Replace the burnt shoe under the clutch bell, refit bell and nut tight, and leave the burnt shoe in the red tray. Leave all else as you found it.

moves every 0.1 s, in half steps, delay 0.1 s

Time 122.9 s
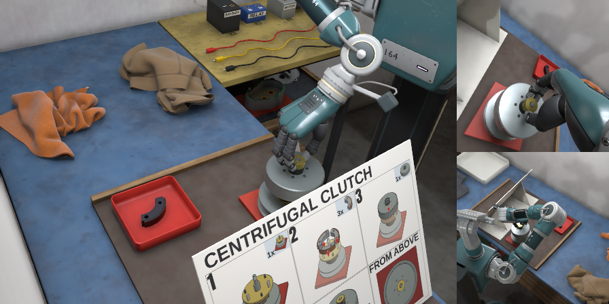C540 R544643413500600500410500457021t511528624i524563625m506564625r490541558l479540552e514556476

R502500502500548502500l500501499
R502500502502538500500t510531488r500501499
R502498502502526500500
R502498502500514500500t513530488m500483492r500501499
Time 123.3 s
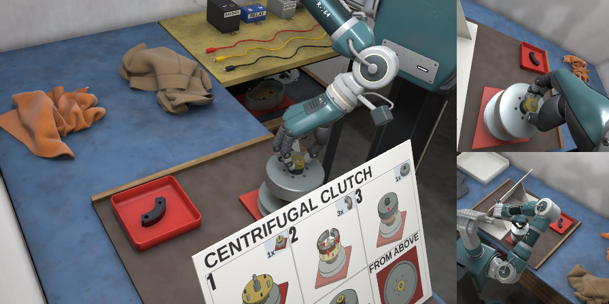C540 R544643413500600500401500489018t508529623i526561625m506564625r490541557l478541551e518557469

hold
Rt516530488m499482492r499501499
hold
hold
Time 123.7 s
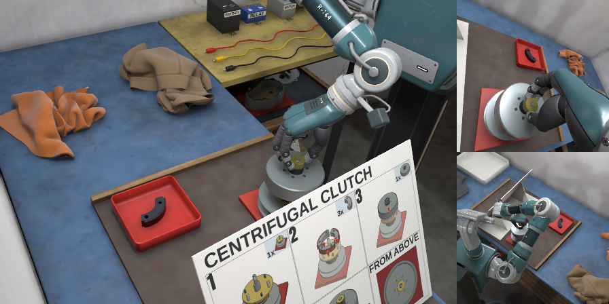C540 R544643413500600500400500495018t508529623i526561625m507564625r490542556l478541551e519557468

Rt515531488i495486495
hold
Rt516531487
hold
